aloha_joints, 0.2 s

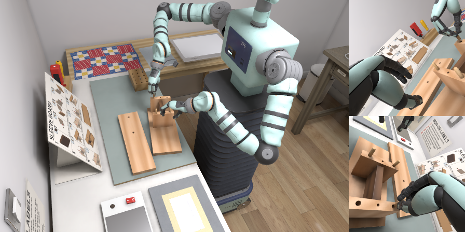R joints 61 61 -74 121 67 -56 54, 414 -113 1017, 0 0 -100, 71 70 0, 0, tips 13 34 104, 20 46 105, 5 44 105. L joints 22 40 -36 131 41 -73 58, 408 81 1042, 26 -25 -93, -83 44 -35, 36, tips 13 -15 105, 18 -64 106, 4 -64 105. Torso joints 372. Base. Camera 721 860 1867, -28 -65 -70, -93 35 5
[0.376, 0.692, -0.631, 2.288, 0.720, -1.280, 1.004, 0.45, 0.013, -0.015, 0.105, 0.018, -0.064, 0.106, 0.004, -0.064, 0.105, 1.070, 1.070, -1.287, 2.114, 1.164, -0.985, 0.938, 0.00, 0.013, 0.034, 0.104, 0.020, 0.046, 0.105, 0.005, 0.044, 0.105, 0.372, 0.000, 0.000, 0.000]

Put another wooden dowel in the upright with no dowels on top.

[0.376, 0.692, -0.631, 2.288, 0.720, -1.280, 1.004, 0.45, 0.013, -0.014, 0.105, 0.018, -0.063, 0.106, 0.003, -0.064, 0.106, 1.065, 1.065, -1.288, 2.109, 1.158, -0.983, 0.937, 0.00, 0.013, 0.039, 0.103, 0.019, 0.043, 0.104, 0.005, 0.042, 0.104, 0.372, 0.000, 0.000, -0.001]
